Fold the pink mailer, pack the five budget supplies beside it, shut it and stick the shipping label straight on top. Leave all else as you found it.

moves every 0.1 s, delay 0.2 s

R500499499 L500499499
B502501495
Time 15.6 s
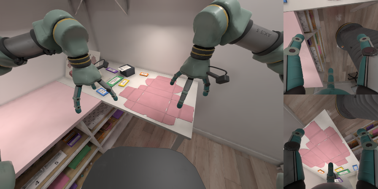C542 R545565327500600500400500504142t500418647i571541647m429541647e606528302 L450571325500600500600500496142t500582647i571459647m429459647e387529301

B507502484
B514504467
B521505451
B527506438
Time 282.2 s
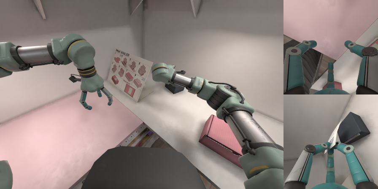C542 R550582400549542577458588479000t500491646i506502645m495503646e581566318 L447584332500600498469501595083t500549646i543475647m457475646e386527299

hold
hold
hold
B497499494
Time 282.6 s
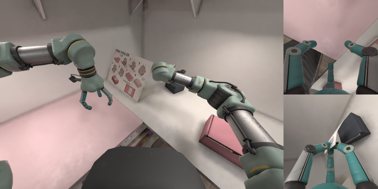C542 R550581400549541577458588479000t500491646i506502645m495503646e581564318 L447584332500600498469501595083t500549646i543475647m457475646e386527299

B493496482
B487493468
B482491455
B477489444
B473487434
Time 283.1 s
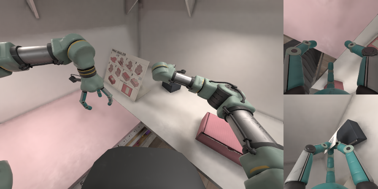C542 R550581400549541577458588479000t500491646i506502645m495503646e582564317 L448584332500600498469502595083t500549646i543475647m457475646e387527298

B469486427
R500498498 B467486422
B467485420
B467485419
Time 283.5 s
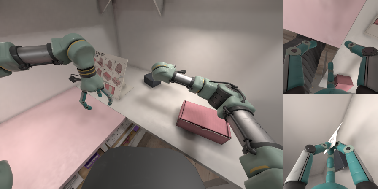C542 R550581400549542577458588479000t500491646i506502645m495503646e581564317 L447584332500600498469501595083t500549646i543475647m457475646e386527299

B467486421
B469487426
B473487434
B477489443
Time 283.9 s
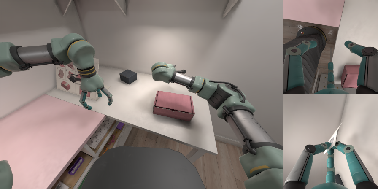C542 R550581400549542577458588479000t500491646i506502645m495503646e580564318 L447584332500600498469501595083t500549646i543475647m457475646e385527299

B481491454
B486493466
B492496480
hold
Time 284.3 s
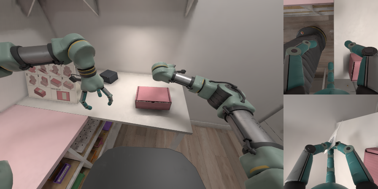C542 R550581401549542577458588479000t500491646i506502645m495503646e580564318 L447584333499600498469501595083t500549646i543475647m457475646e385527300

hold
hold
hold
hold
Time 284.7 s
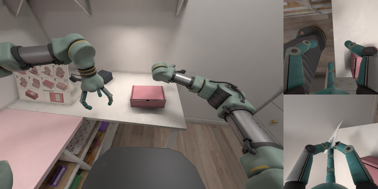C542 R550581401549542577458588479000t500491646i506502645m495503646e580564318 L447584333500600498469501595083t500549646i543475647m457475646e386527300

hold
hold
hold
R491499485500488500500 L515500520505504501500t500497500i498502500m502501500
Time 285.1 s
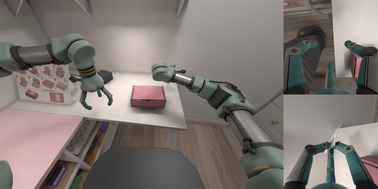C542 R550581400549541577458588479000t500491646i506502645m495503646e581564318 L447584332500600499469501595083t500549646i543475647m457475646e386527299

R482500470500476500500 L530501541510507501500t500489500i491506500m510506500
R476500458500466500500 L544501559514510502500t500488500i490506500
R476500455500464500500 L549501565516511502500t500488500i490506500m510506500
R474499456500463500500 L548501567516512502500t500488500i489506500m510506500
